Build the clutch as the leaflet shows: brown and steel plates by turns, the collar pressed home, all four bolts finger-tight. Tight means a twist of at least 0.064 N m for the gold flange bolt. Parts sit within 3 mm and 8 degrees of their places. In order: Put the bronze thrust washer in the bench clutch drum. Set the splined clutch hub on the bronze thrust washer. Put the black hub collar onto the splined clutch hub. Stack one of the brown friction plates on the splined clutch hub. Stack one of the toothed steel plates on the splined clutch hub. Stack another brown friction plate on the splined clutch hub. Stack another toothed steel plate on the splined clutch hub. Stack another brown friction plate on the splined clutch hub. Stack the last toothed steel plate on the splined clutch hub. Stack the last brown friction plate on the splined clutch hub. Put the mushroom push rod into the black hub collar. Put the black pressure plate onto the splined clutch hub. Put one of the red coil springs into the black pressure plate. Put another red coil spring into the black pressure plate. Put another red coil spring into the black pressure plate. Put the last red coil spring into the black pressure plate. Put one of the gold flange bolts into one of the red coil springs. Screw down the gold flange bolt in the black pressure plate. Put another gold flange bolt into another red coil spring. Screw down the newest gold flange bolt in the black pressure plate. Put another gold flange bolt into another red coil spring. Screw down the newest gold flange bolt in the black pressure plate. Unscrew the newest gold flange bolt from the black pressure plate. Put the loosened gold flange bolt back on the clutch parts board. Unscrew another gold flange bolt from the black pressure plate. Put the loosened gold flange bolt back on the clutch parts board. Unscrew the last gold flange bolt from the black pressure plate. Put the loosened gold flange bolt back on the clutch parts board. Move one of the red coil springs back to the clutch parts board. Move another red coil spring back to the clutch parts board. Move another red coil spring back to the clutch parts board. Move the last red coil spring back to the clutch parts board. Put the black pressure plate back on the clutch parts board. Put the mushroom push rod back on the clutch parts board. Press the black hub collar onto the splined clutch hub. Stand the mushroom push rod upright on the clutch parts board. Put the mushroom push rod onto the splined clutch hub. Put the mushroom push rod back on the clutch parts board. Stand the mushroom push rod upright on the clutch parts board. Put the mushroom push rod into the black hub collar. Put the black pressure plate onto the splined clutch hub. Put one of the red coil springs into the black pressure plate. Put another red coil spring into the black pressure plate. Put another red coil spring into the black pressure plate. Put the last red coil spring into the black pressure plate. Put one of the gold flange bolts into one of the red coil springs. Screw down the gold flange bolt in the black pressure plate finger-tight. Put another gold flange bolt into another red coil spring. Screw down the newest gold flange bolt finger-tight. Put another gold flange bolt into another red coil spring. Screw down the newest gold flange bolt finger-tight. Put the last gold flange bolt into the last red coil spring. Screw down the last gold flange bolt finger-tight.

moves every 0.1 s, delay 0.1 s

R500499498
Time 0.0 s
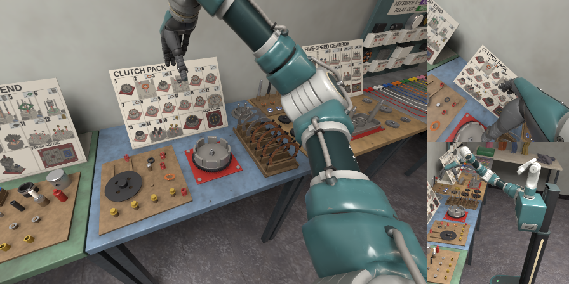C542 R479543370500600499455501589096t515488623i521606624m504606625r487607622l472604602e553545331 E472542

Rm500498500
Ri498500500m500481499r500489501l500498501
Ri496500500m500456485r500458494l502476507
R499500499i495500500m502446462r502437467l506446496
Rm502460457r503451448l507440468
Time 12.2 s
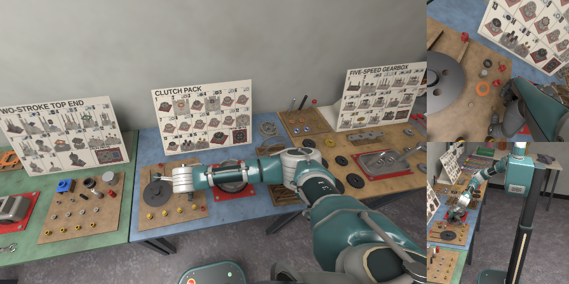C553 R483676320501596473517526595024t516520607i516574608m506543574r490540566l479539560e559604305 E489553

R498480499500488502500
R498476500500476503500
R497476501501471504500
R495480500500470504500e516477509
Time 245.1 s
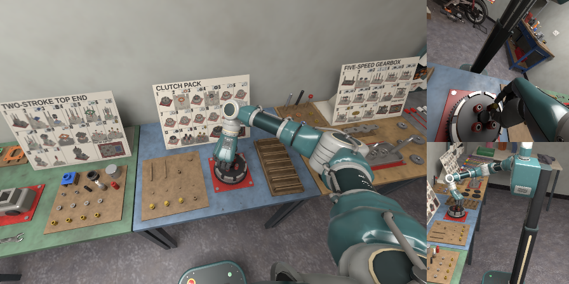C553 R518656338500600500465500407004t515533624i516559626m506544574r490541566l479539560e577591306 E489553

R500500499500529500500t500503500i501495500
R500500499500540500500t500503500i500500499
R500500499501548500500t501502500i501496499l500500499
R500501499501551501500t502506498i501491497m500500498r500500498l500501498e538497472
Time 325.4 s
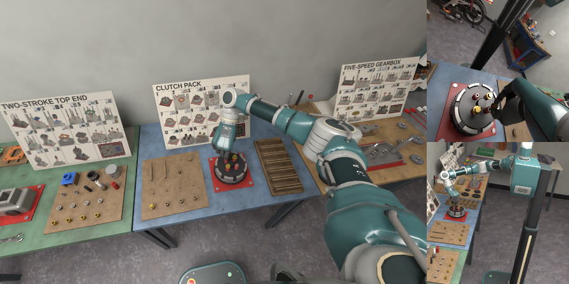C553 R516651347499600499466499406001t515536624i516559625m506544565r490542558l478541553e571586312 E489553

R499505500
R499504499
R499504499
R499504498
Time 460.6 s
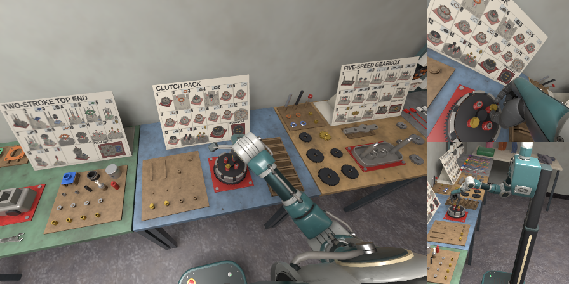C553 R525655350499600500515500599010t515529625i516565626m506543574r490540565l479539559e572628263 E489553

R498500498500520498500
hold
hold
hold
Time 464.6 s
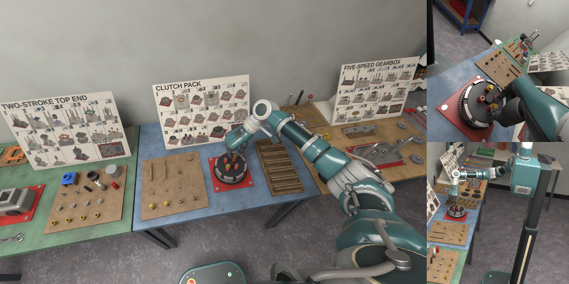C553 R525655349501600499401501488009t516530625i515563626m507545563r490541557l478541551e593602285 E489553

R498499498502554501500m500499504r500499504l500499503e516514463
R497499498501553500500m499499507r500500503l501499505e496534458
R498500498501554500500m499500505r500500502l501499504e482540461
R499500499501555500500m500500505r500500502l501500504
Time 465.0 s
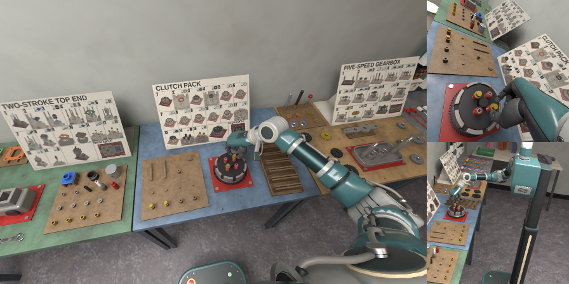C553 R524655349500600499422501563010t515530625i515565626m506543570r490540562l479539557e593613270 E489553

R499500500501556500500r500500502e464537475
R499500500501557499500r500500502
R499500500501558499500r500500502
R499500499501557499500
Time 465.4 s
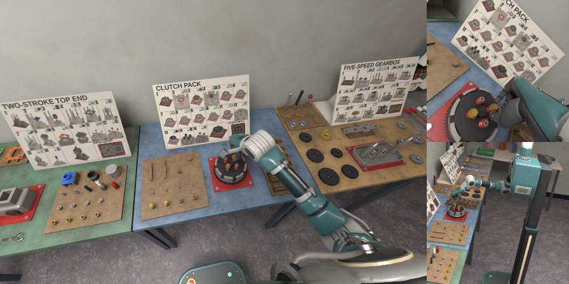C553 R525655349499600499494500600010t515529625i515565626m507543574r490540565l479539559e574628262 E489553

R499501499500555499500
R499500498500538498500
R499500498500516498500
hold
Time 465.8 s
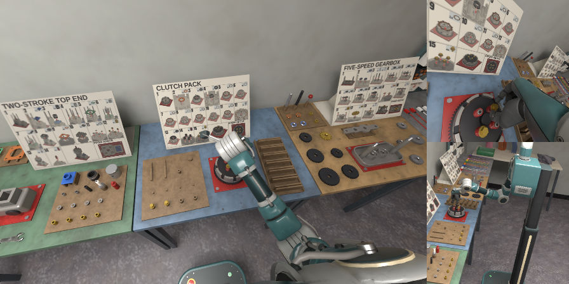C553 R526655349500600500555500583010t515529625i515565626m507544574r490540566l479539560e556633263 E489553

hold
hold
hold
R498499499500499500500t500505500i501493500
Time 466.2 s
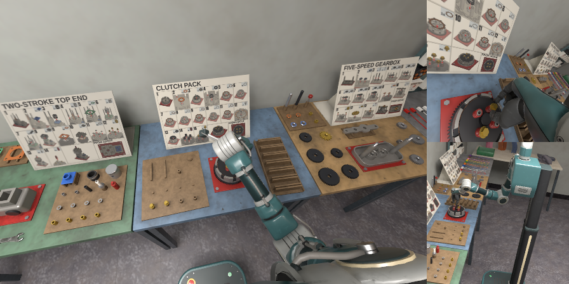C553 R525655349500600500556500583010t515529625i515565626m507544574r490540566l479539560e556633263 E489553

R499499499500498500500
R500499499500496500500t499505500i501492499
R499500499500492500500t500505500
R499500499500482500500t500501499e523495498
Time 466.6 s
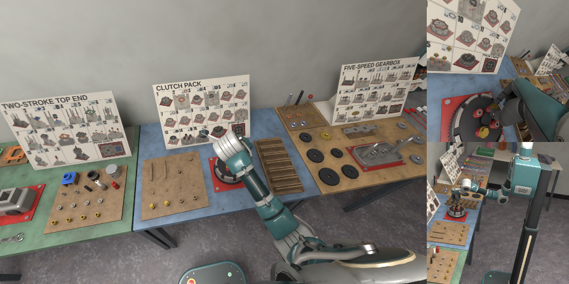C553 R525655349500600500552500586002t515534625i516559626m507544574r490540566l479539560e558633262 E489553

R499500498500471499500t500505498i501492498m500500499r500500499l500500499
R499500498500458499500t501509497i502488496m500500497r500500497l500500497
R499500498499448500500t500512496i502486495
R499500498499444501500m500500497r500500497l501500497
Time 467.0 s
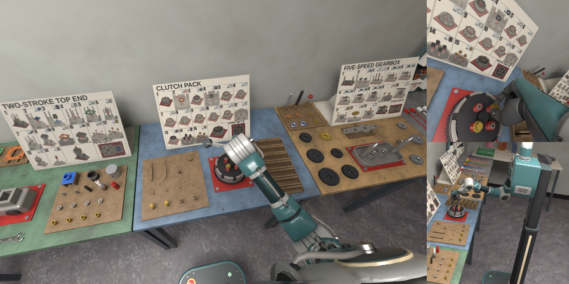C553 R525656349501600500514500599001t516535624i516558626m507544573r490540564l479539558e570630262 E489553

R499500498499444501500m500500497r500500497l501501498
R499500498500445501500t501510497m500500497l501501498
R500500499500447501500m500500497r500500497l500500498
R500500499499448500500e511475528
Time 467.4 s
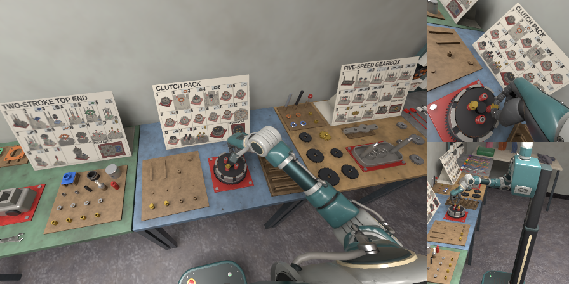C553 R525655349501600500430501571000t515535624i516557626m507544568r490540561l479540555e593612271 E489553

R500500499499449500500m500500497r500501497l500500498
R500500499499447501500
R500500499499445500500i502488496m500500497l500501498
R499500499499458500500
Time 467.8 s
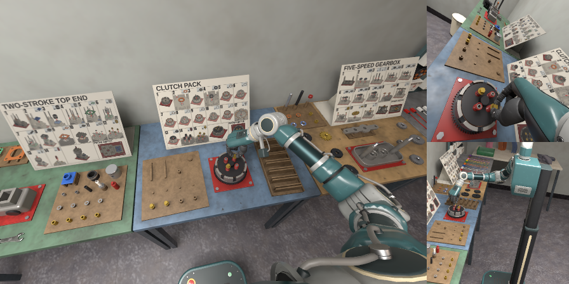C553 R525655349501600500400501502000t516535624i516557626m507544565r490541558l479540553e589606285 E489553

R499499499499480500500m500501498r500501499l500501499
hold
R499500498500499500500
R499500499r499501499l500501499
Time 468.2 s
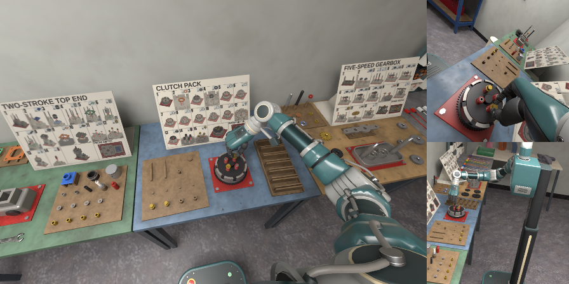C553 R525655349501600500403500474001t516535624i516557626m507545563r490542557l478541551e587605288 E489553

Rt500510497
R500500499500502500500t500505498i501494498
R500500499500505500500t500499500i500501500r501499501l500499501
R500500499501518500500
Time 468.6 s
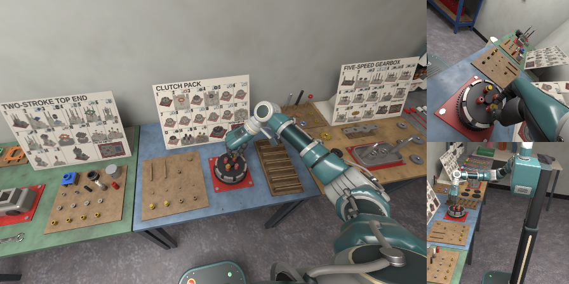C553 R525655349500600500403500476002t516534624i516557626m507545563r490542556l478542551e587605288 E489553

R499499499501536500500t500498500i500501500
R500498498500548500500t500498500i500502500
R499498498501551500500t500497500i499503500e517508468
R498499499501551501500t500496500i499506499m500501503r500499502l501499502
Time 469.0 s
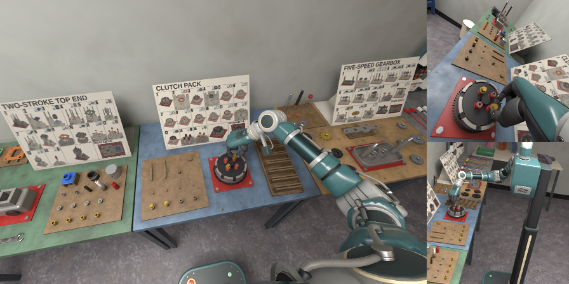C553 R525655349501600499405501530006t516532624i516561626m507545563r491541557l478541552e594608276 E489553

R498499500501552501500t499498500m500500505r499499506l501498503
R498499500501552500500i500503499m500497506l501499505e483527475
R498499499501552500500i500499500m499498506
R499499499501552500500i500499500m499501504r500500502l500499503
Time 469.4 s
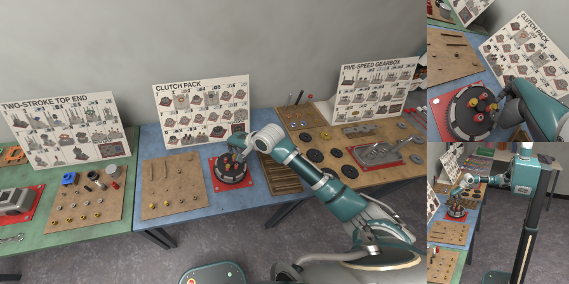C553 R525655349500600500452500588010t515529624i515565625m507543569r490540562l479539556e588618266 E489553

R499499499501552500500m500501504r500500502l500500502
R499500499500552499500m500500502r500500502l500500502
R499502499499552499500m500500502r500500502
R498501499500539499500m500500501
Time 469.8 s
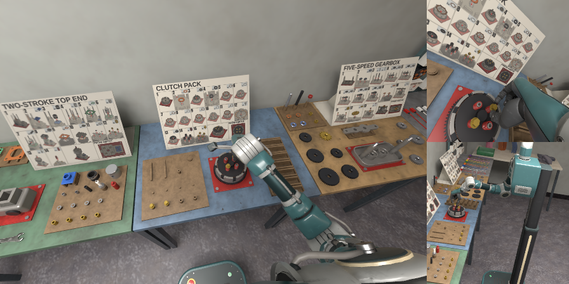C553 R525655350499600500527500596010t515529624i515564625m506544573r490540565l478539559e566631263 E489553

R498500498500518499500
hold
hold
hold
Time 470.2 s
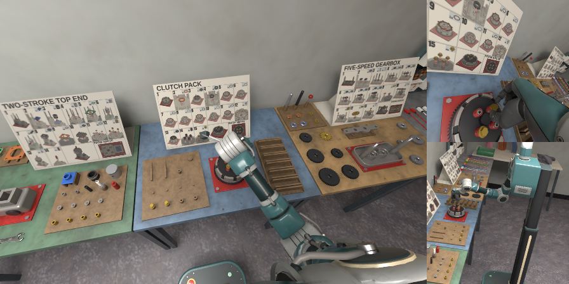C553 R525655349500600500550500587010t515529624i515564625m507544574r490540566l478539559e561632264 E489553

hold
R498500499500499500500t500503500i500498500
R499500499500498500500t500505500i500496500
R500500499500496500500
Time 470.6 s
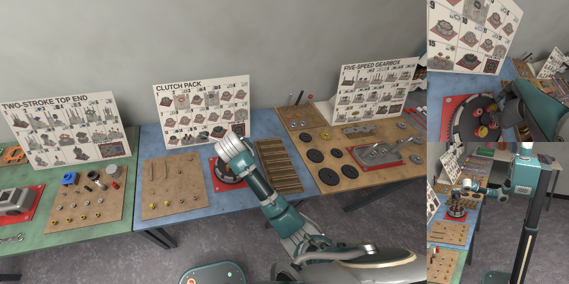C553 R525655349500600500549500587008t515531624i515564625m507544574r490540566l478539559e561632264 E489553

R500499499500492500500t500504500i501496500
R499499499500482500500t500504500i501496500
R499500499500470499500t500499500i501496500e536489499
R500500499500457499500t500501500i500499500
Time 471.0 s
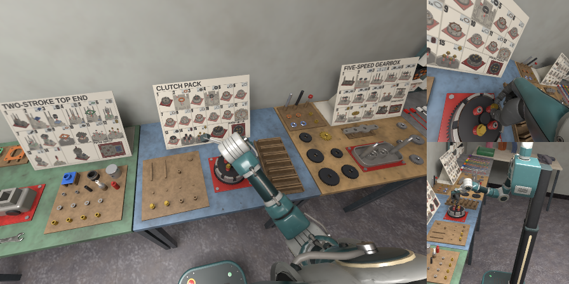C553 R525655349500600500536500593002t515534625i516560625m506544574r490540566l478539559e565631263 E489553

R500500498499447500500t500506498i500496498
R499500498499442501500t500511497i501492497m500500497r500500497l501500498
R499499498500441501500t500512496i502489496
R500499499500445501500m500500497r500500497l501501497
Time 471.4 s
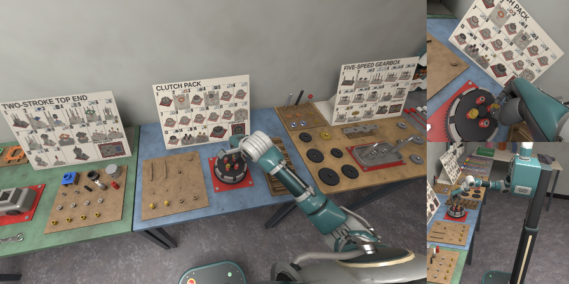C553 R525656349501600499465501594001t516536624i516559625m507544573r490540565l479539559e587620266 E489553

R500499500500449501500m500500497r500500497
R500499500500450501500m500500497l500500498
R500499500499450500500m500500497r500500497l500500498
R500499500499448500500m500500497l500500498
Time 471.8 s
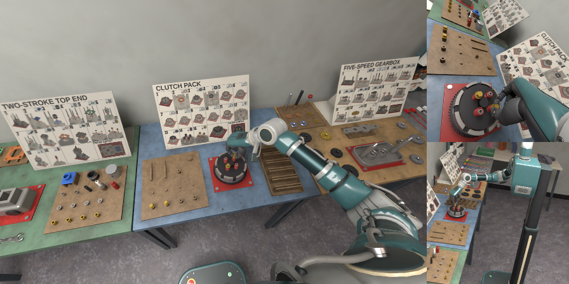C553 R525656349501600500409501542000t516536624i517558625m507544569r490540561l479540555e596606276 E489553

R499499500499444500500m500500497r500501497l500501498
R499499500500451501500
R499498500500472501500m500500497r500501498l500501498
hold
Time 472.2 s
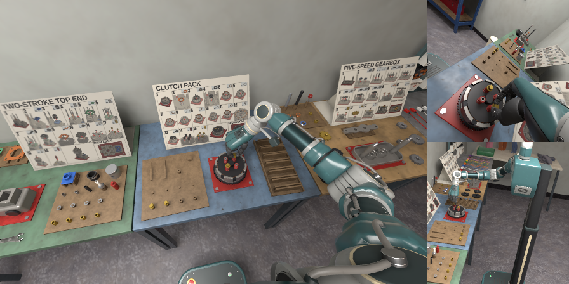C553 R525655349500600500407500463000t516537624i517557625m507544565r490541558l478541553e586603291 E489553

hold
Rm500501499r500501499l500501499
Rt499507498i500492498
Rt499504499i500496499r499502499
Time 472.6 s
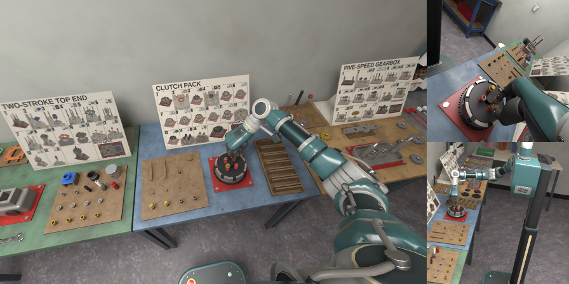C553 R525655349500600500408500461000t516537624i517557625m507545563r490542557l478542551e585603292 E489553

Rt499505499i500495499m500500501r499501500l501499501
R498498499t499506498i501494498
R499496499t499508498i501492498
R499495500t499509497i501491497
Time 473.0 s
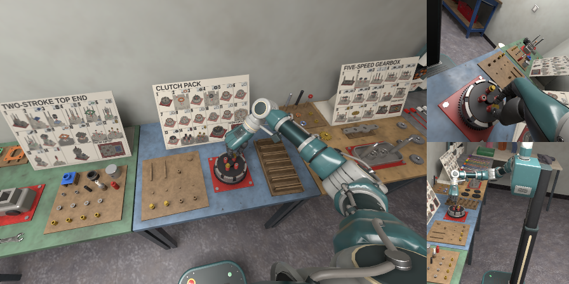C553 R525655349500600500408500461000t516536624i516558625m507545563r490543556l478541552e585603292 E489553

R499494500t500508498m500500499l500501499
R499499499
Ri501494498r500501499
R499501499
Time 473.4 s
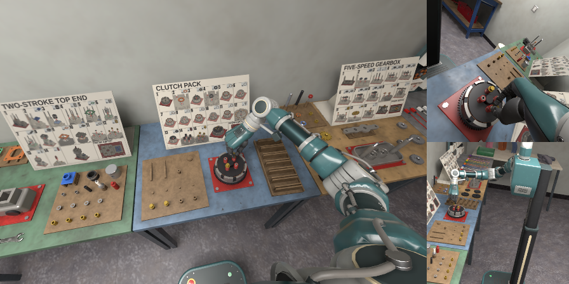C553 R525654349500600500408500461000t516539624i516554624m507545563r490543556l478542551e586602292 E489553

hold
Rt500506498
hold
R499500499
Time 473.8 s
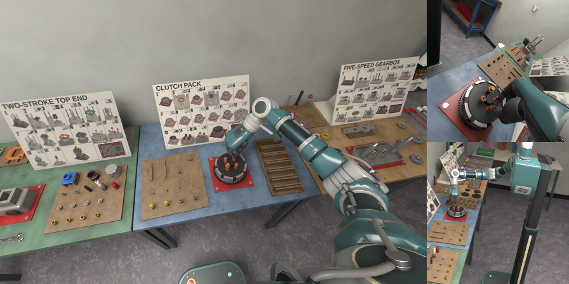C553 R525654349500600500408500461000t516540623i517553624m507545563r490543556l478542551e586603292 E489553

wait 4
Rt500503499i500498499
Rt500501500i500499500
Rt500499500i500501500
Rt500498500i500502500
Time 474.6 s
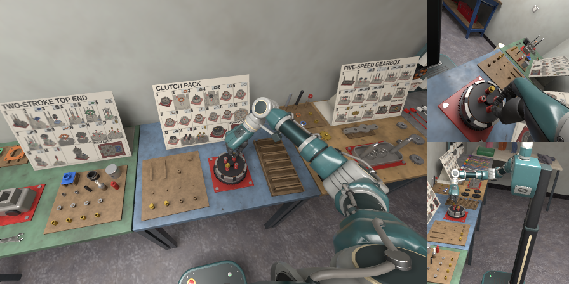C553 R525654349500600500408500461000t516539624i517554624m507545563r490543556l478542551e586603292 E489553

Rt500498500i500503500
Rt500497500i499504500
Rt500491500i499511501m500500502r500499502l500499501
R499499499t500491501i498514502m500499507r500498506l501498505
Rt499492501i498511501m500499505r500499504l500499503
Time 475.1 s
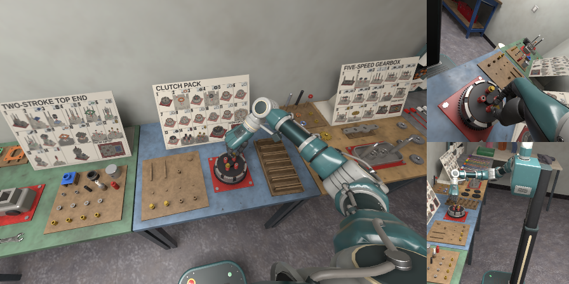C553 R525654349500600500408500461005t516533624i516561624m507545564r490542557l478541552e586603292 E489553

Ri499503501m500498505r500497504l501498505
Ri500499500m500498504r500498504l500499504
hold
Ri500498500
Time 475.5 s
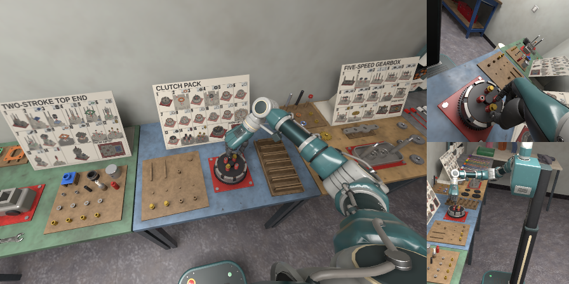C553 R525654349500600500408500461012t515528625i515568626m507542571r490539563l478539558e586602292 E489553

Rm499501502r500500502l501500501
Rr500501502l501500501
hold
Rm500501501
Rm500501501
hold
R500499498
hold
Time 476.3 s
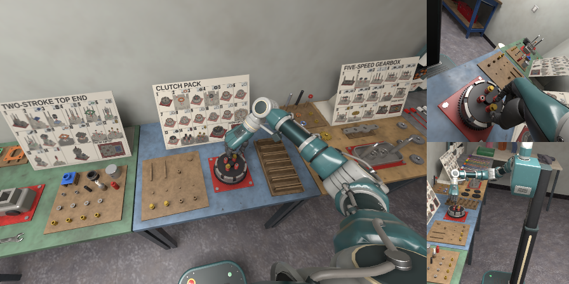C553 R525654349500600500408500461013t515527625i515566626m506543574r490540566l479539559e586602292 E489553

hold
R500500499
hold
R499499499500499500500
R499500499500491500500
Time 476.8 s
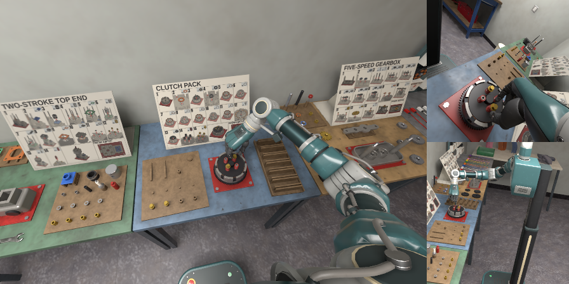C553 R526654349500600500408500460013t515527625i515566626m506543574r490540566l479539559e586602292 E489553

R498502500500482500500
R498502500500478499500
R498501499500478499500
R499501499500478500500
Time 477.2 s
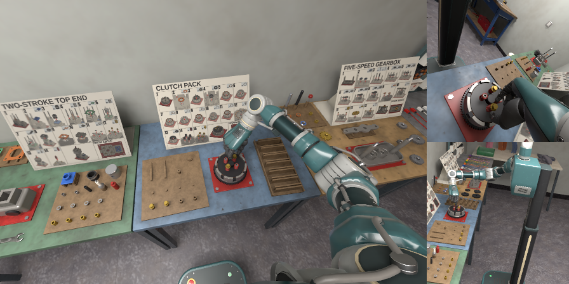C553 R525655349500600500421500438013t515527625i515566626m506543574r490540566l479539559e581602296 E489553

R499501499499478500500
R500500499499486499500
R499500499500495499500
hold
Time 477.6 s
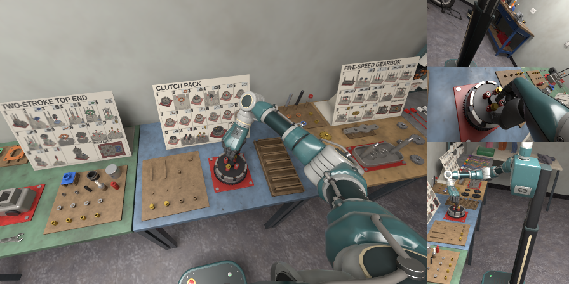C553 R525655349500600499439500421013t515527625i515566626m506543574r490540566l479539559e576600301 E489553

hold
Rt500503500i500497500
Rt500506500i500494500
Ri500494500
Rt500505500i501493500
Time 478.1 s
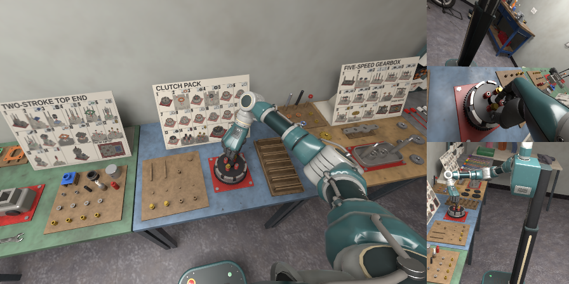C553 R525655349500600500439500421009t515530625i515564626m506543574r490540566l479539559e575600301 E489553

Rt500505500i501493500
Rt500505500i500498500
Rt501504499i501495498
Rt501507497i502491496m500500497r500500497l500500498
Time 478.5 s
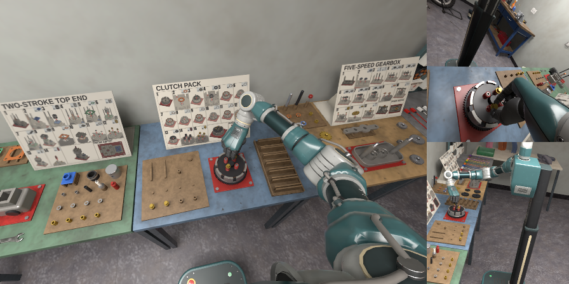C553 R525655349500600500439500421002t515534625i516559627m506543574r490540566l479539559e575600301 E489553

R499500498500499500500i501491497
R500499498500491500500t500508498i501491498m500500497r500500497l501500497
R500499499500482500500m500500497r500500497
R499499499500478500500t501508498m500500497r500500497l501500498
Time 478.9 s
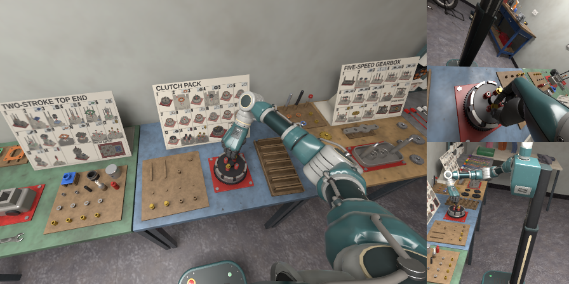C553 R525655349500600500447500416001t515535624i516558626m506544571r490540563l479539557e573599303 E489553

R499499499500478500500m500500497r500500497l500500498e490487513
R499499498500485500500
Rm500500497r500501498l500501498
hold
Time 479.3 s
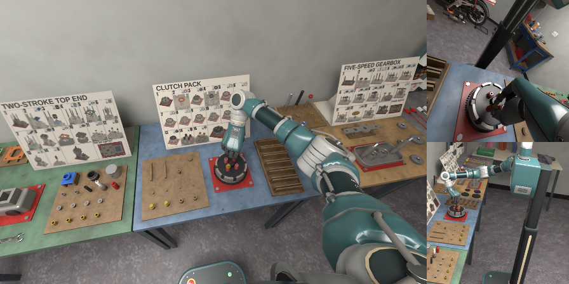C553 R525655349500600500470499405001t515535625i516557626m506544568r490540560l479540554e571596306 E489553

hold
hold
R500498499r500501499e501495503
R500497499e502492504
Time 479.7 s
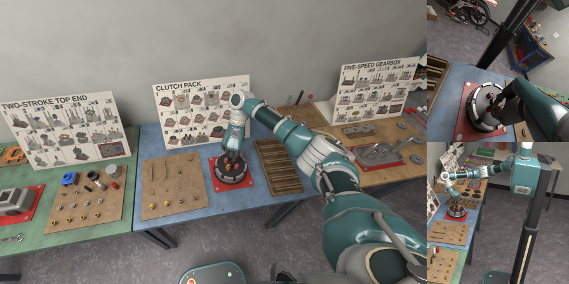C553 R525655349500600499470499405001t515535625i516557626m506544566r490541559l479541553e571595307 E489553

R499496499e502493504
R499496499e501495503
R499494499
R499493499
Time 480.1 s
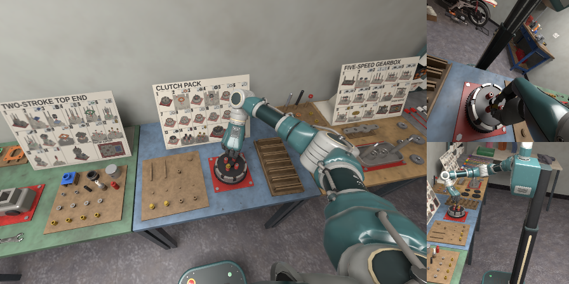C553 R525654349500600499470499405001t515535625i516557626m506544566r490542558l479540553e572593308 E489553

R499493499
R500494498
R500494498
R499494499
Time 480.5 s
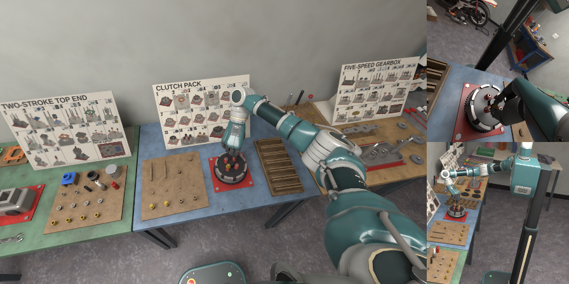C553 R525651349500600500470499405001t515535625i516557626m506544566r490542558l479540553e573592308 E489553

R499496499
hold
hold
R491494493500509500500
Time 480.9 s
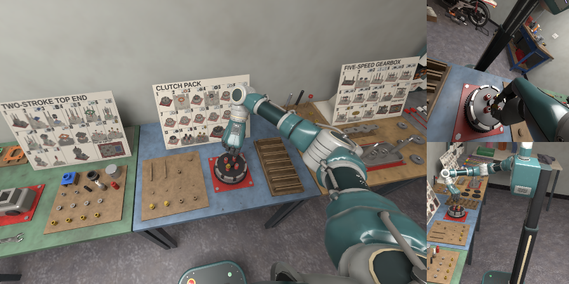C553 R525650349500600500470499405001t515535625i516557626m506544566r490542558l479540553e573592308 E489553

R483489486500518500500
R477490482500525501500
R475495480500529501500
R473498479500530501500
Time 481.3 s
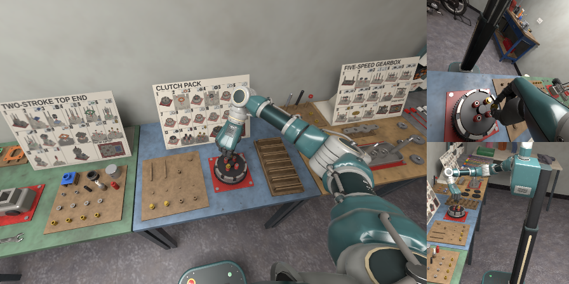C553 R516647342499600500439499420001t515535625i516557626m506544566r490542558l479540553e579595303 E489553

R473499479500530501500
R473501479500531502500e517508482
R472502479500531502500t502508498
R473503478500530502500
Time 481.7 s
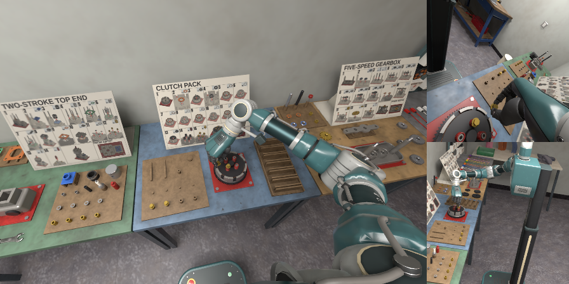C553 R505647334498600500411498455001t515535625i516557626m506544566r490542558l479540553e586599295 E489553

R472504478500530502500
R473507479500531501500
R473509479500531501500
R472510479500531502500
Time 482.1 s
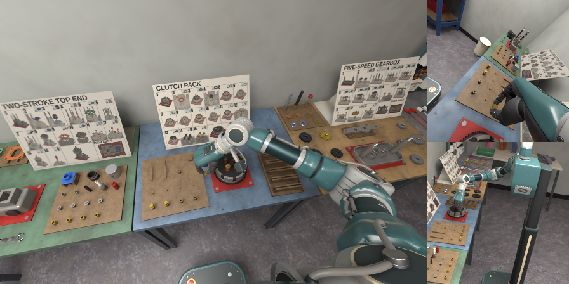C553 R493650326497600500400497499001t515535625i516557626m506544566r490542558l479540553e588605288 E489553

R472511478500530502500
R472513478500530501500
R472514479500531501500
R472516479500531501500
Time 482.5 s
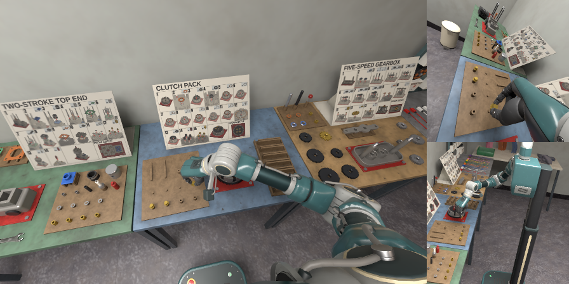C553 R481655317496600501410496543001t516535625i516557626m506544566r490542558l479540553e582617278 E489553

R473519480501530501500
R478523483501525501500
R484525487500519500500
R492518492500510499500
